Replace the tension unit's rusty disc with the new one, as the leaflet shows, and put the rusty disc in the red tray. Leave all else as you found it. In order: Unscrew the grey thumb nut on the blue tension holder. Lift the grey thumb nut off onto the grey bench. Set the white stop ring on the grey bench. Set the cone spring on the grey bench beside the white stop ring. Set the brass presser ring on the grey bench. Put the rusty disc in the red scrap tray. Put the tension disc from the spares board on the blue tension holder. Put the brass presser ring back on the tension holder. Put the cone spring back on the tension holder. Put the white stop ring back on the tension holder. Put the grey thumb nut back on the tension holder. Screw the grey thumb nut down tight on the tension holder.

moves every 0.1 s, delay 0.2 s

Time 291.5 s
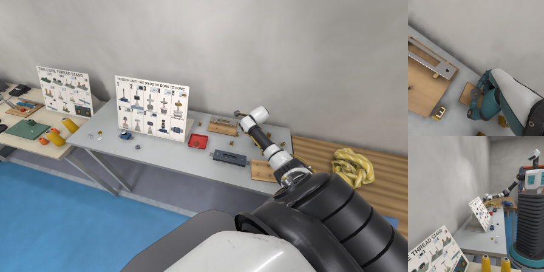C550 R564670408500600499530501595018t517523607i517569608m507544574r490540566l479539560e566615304 E468550

Rt500496500i501495500
Ri501495500
Ri501495500
Ri500495500
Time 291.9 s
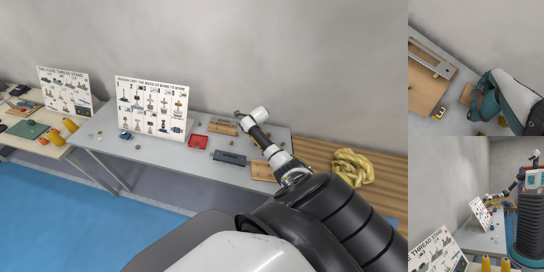C550 R564670408500600499530501595019t517519607i518563608m507544574r490540566l479539560e566615304 E468550

Ri500495500
Rt500501499i500499499
Rt500504499i501498498m500500499r500501499l500500499
Rt500505499i501497498m500500497r500500497l500500497
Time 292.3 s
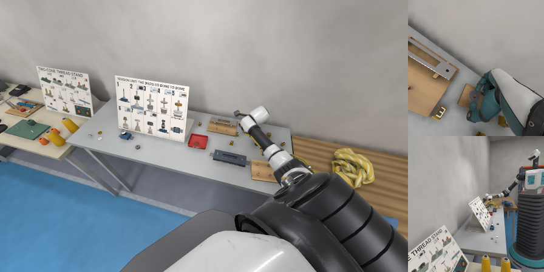C550 R564670408500600499530501595017t517519607i518558609m507544574r490540566l479539560e566615304 E468550

hold
Rt500504499i501494498m500500497r500500497
Rm500500497r500500497l501500498
Rm500500497r500500497l501501498
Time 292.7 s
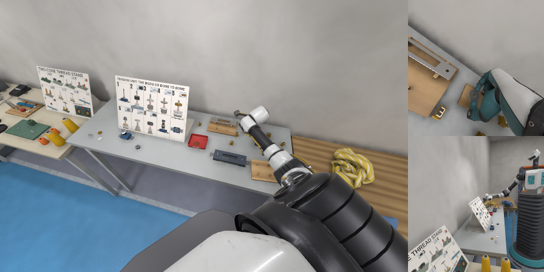C550 R564670408500600499530501595015t517522607i519559608m507544571r490540563l479539557e566614304 E468550

hold
Rm500500497r500500497l500500498
hold
Rm500500497r500501497l500500498
hold
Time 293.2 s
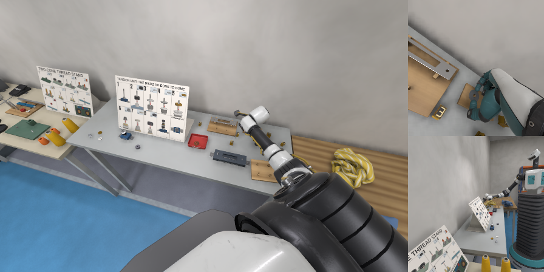C550 R565670408500600499530501596015t517522607i519560609m507544568r491540560l479540554e566614304 E468550

Rm500500497l500501498
hold
Rm500501498r499501499l500501499
hold
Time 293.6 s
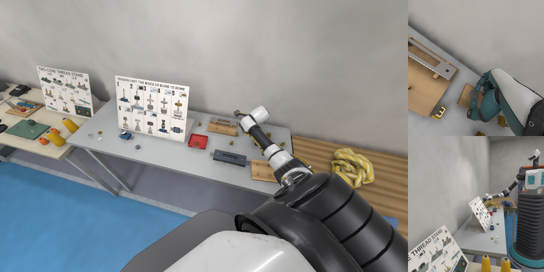C550 R565670408500600499530501596015t517522607i519560609m507544564r491541557l479541552e566614304 E468550

hold
R499499499r500502499
hold
R499498499
R499497499
R500496499
R500495499
R500495499
